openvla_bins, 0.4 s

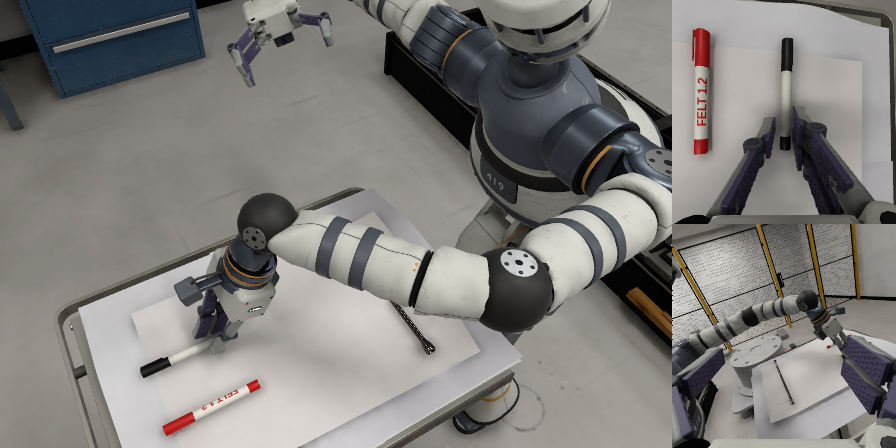R -72 -242 852, 24 76 -60, -93 36 10, 120. L -167 153 801, -39 67 63, -50 -73 46, 19. Camera 1512, -1 -67 -74

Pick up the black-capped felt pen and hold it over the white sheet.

128 128 128 128 128 128 255 128 129 130 128 128 128 41
